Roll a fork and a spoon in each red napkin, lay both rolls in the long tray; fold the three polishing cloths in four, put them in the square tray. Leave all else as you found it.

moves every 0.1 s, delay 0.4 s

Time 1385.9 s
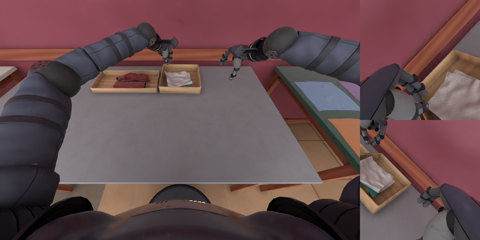C554 R551577376493597525475474593073t515503625i524590626m507590626r490540566l478539559e619538286 L482586411506598521470522407004t515462624i524443625m506444626r490460566l479461560e418549318 E500554

hold
hold
hold
L490497496t500510500i500491500m500491499
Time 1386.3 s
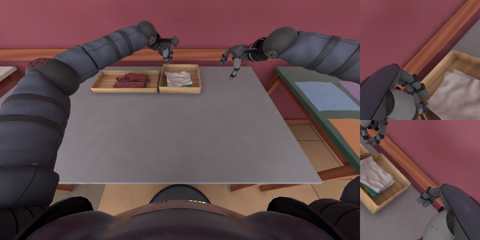C554 R551577376493597525475474593073t515503625i524590626m507590626r490540566l478539559e619537285 L482586410506598520470521407004t515462624i524443625m506444626r490460566l479461560e418548318 E500554

L481495492t500518500i500483500m500482499
L472493488500501500500t500524500i500478500m500478500
L467491485t500526500i500475500m500474500
L465490484500501500500i500482500m500482500
L466491484500502500500e469495484
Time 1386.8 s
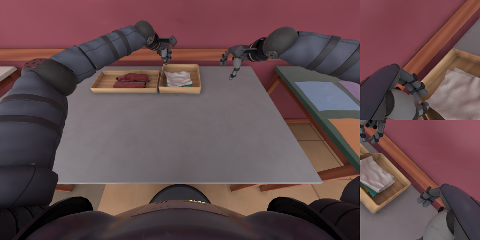C554 R551577375493597525475474593073t515503625i524590626m507590626r490540566l478539559e619537285 L479585409506598520470521407014t515467624i524438625m506439625r490460566l479461560e416548317 E500554

L466491485
L465491485
L465492485499501500500
L465492486
